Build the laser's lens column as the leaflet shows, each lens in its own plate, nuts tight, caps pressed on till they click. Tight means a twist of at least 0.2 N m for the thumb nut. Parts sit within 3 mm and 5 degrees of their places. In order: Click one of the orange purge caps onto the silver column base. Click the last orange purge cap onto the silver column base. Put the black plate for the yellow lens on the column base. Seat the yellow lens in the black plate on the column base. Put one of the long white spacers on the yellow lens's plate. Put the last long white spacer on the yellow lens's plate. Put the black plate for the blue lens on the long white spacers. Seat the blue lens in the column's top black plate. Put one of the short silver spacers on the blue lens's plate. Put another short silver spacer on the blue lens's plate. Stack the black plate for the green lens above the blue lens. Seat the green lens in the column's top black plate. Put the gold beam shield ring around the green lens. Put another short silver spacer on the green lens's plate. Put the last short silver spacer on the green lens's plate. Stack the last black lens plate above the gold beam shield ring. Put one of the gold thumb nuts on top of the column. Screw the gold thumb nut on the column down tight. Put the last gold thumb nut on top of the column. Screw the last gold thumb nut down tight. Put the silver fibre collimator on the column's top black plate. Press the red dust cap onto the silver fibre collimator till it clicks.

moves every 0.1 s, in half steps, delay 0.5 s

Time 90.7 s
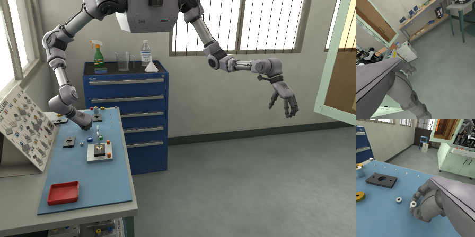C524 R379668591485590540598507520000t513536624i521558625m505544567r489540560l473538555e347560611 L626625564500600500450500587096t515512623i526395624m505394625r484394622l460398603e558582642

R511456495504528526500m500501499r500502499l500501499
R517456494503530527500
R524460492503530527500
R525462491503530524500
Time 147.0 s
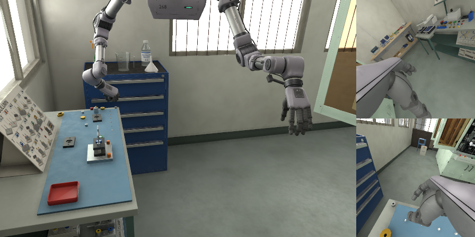C524 R402655660489592538599506515017t515525624i522569626m505543574r489540566l473537559e397543676 L605607486500600500499500600096t515512623i526395624m505394625r484394622l460398603e585564588

R499500498
hold
hold
hold
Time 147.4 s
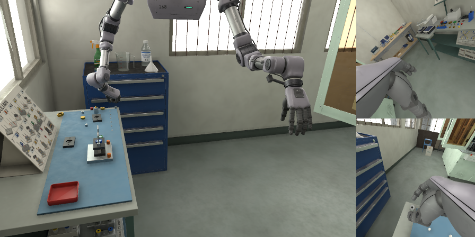C524 R401661672486591540598507520017t515525624i522569626m505543574r489540566l473537559e402545677 L605607486500600500499500600096t515512623i526395624m505394625r484394622l460398603e585564588

hold
hold
R499500498
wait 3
R510522501
R518542503
R523548502
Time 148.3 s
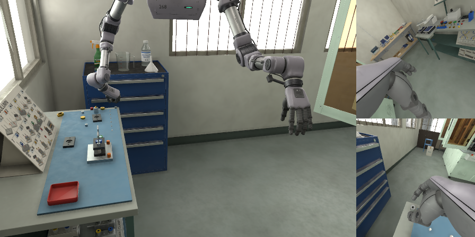C524 R400661672486591540598507520017t515525624i522569626m505543574r489540566l473537559e401546677 L605607486500600500499500600096t515512623i526395624m505394625r484394622l460398603e585564588

R513540501
R503524501
hold
hold
R500500500
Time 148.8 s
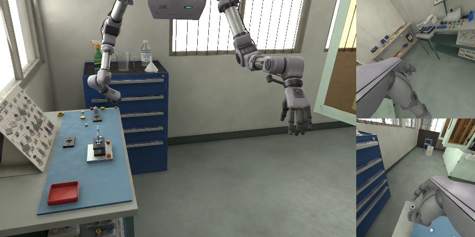C524 R403667672486591540598507520017t515525624i522569626m505543574r489540566l473537559e407552674 L606607486500600500499500600096t515512623i526395624m505394625r484394622l460398603e585564588

Rt500501500i500498500
Rt500505500i500495500
hold
Ri500495500
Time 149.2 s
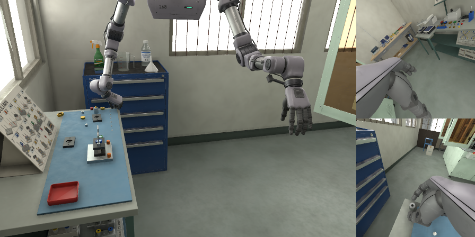C524 R404671673486591540598507520017t515525624i522569626m505543574r489540566l473537559e409555672 L605607486500600500499500600096t515512623i526395624m505394625r484394622l460398603e585564588

Rt500504500i500495500
Ri500495500
Rt500504500i500494500
Rt500504500i500494500
Rt500504500i500494500
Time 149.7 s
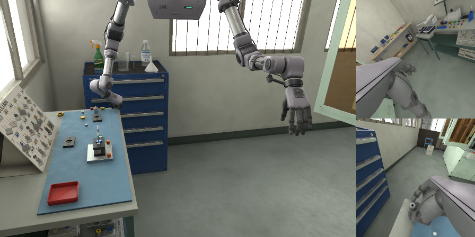C524 R404671673486591540598507520010t515529624i522564626m505543574r489540566l473537559e409555672 L605607486500600500499500600096t515512623i526395624m505394625r484394622l460398603e585564588

Rt500503499i500496498
Rt500508497i499492496m500500498r500501499l500500499
Rt501513495i499487494m500500497r500500497l500500497
Rt501510497i499491497m500500497
